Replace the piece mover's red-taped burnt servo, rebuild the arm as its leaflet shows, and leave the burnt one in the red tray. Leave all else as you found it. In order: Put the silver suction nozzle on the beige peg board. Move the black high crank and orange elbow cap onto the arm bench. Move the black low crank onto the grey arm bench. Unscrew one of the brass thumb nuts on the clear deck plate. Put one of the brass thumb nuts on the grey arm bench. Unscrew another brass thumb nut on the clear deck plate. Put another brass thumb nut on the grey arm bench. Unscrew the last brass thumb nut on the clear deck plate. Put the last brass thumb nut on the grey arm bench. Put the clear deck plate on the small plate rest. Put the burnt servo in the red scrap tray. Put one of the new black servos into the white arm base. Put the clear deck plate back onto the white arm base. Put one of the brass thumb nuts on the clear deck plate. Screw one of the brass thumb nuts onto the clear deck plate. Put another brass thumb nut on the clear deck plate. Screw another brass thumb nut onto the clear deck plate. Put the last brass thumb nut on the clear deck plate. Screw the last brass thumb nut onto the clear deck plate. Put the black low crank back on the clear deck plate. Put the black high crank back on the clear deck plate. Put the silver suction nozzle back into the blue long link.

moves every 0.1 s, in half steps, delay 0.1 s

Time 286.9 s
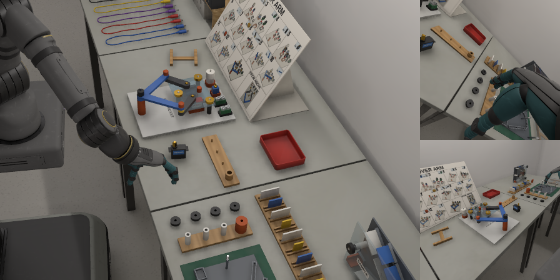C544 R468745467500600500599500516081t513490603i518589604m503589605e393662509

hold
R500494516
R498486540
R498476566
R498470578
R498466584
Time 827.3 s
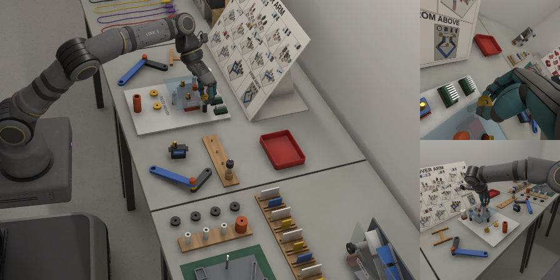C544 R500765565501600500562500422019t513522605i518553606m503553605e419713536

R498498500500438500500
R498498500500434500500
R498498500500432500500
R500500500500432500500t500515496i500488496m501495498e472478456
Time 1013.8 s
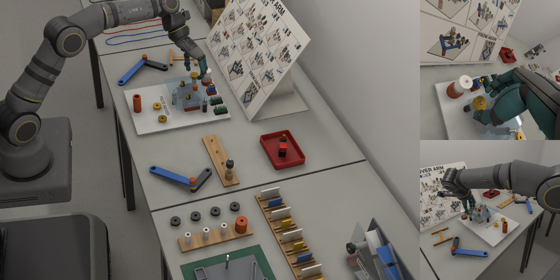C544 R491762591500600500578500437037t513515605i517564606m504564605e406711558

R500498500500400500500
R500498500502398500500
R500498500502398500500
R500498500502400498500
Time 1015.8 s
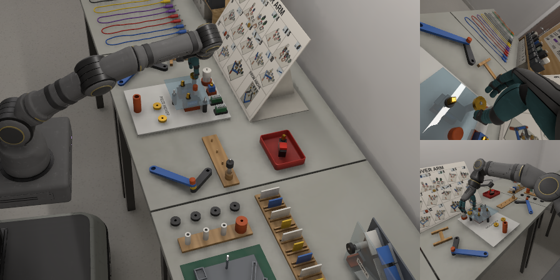C544 R491762591501600500474500597037t513515605i517564606m504564605e429726535

R500518500
R500512500
hold
hold
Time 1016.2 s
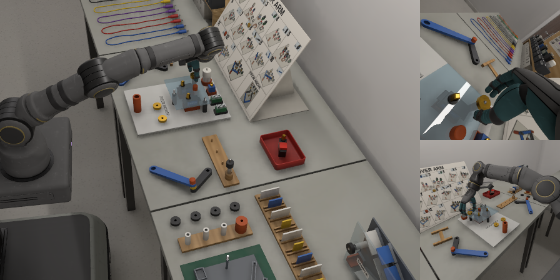C544 R491765591500600500471500596037t513515605i517564606m504564605e430727536

hold
Rt500502500i500498500m500499500
Rt500506500i500494500m500495500
hold
Rt500506500i500494500m500495500
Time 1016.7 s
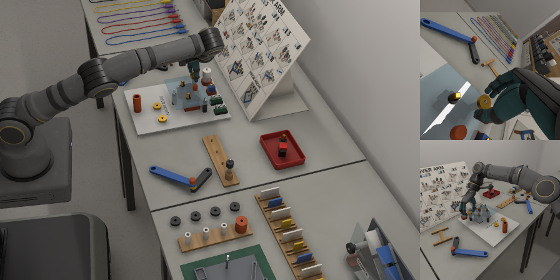C544 R491765591500600500471500596031t513517605i517561606m504561605e430727536

Rt500505500i500494500m500495500
Rt500505500i500494500m500495500
Rt500500499i500494500m500495500
Ri500499500m500495500
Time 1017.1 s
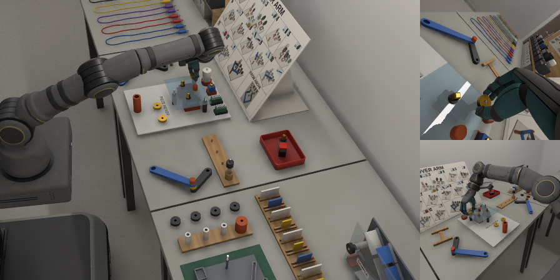C544 R491765591500600500471500596022t513521605i517555606m504556605e430727536

Rt500503499i500496499m500499500
Rt500511498i500493498m500499499
Rt501516497i500490497m500498498
Rm500497498
Rm500496499
Ri499490497m500496499
hold
Rt501514496i499489496
R500500500500510500500
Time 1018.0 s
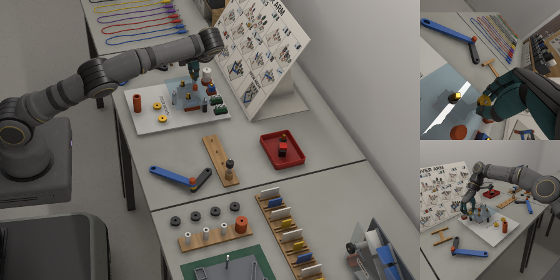C544 R491765591500600500471500596019t513523605i518554606m503554605e430727536

R500500500500526500500
R500500500500542500500t501516496
R500500500500550500500
R500500500502554500500t501516495m500496498
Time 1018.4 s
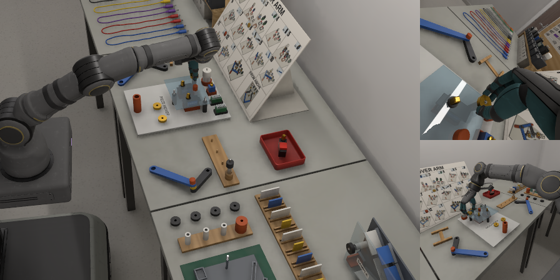C544 R491765591500600500484500599019t513522605i518553605m503554605e428723533

R500500500502554500500t502517495
R500500500502554500500i499489497
R500500498500554500500
R500500498500554500500
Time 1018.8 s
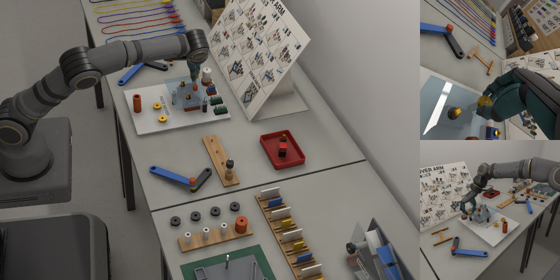C544 R490765592500600500516500599018t512523605i518553606m503554605e420713529

R502500498500554500500
R502500500500554500500
R502500500500552500500
R502500500500552500500
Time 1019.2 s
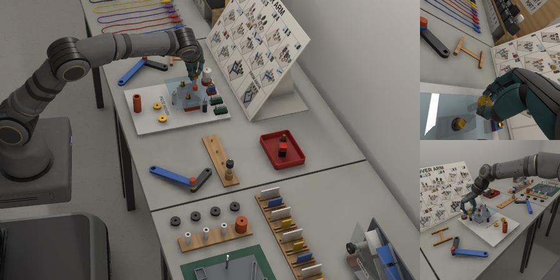C544 R490765592500600500540500592018t512523605i517553606m503554605e415708530

R502500500500552500500
R502500498500554500500
R502500500500554500500
R502500498500554500500t503518495i500488496
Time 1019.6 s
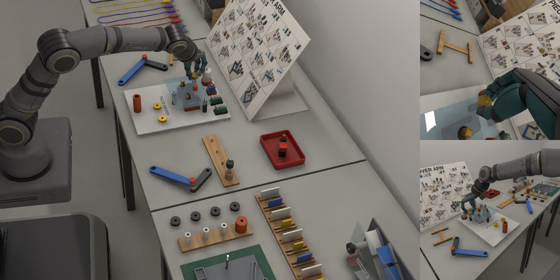C544 R491765592500600500564500577018t512523605i517553606m503554605e409704532

R502500498500554500500
R502500500500554498500
R502500500500554498500
R502500500500554500500
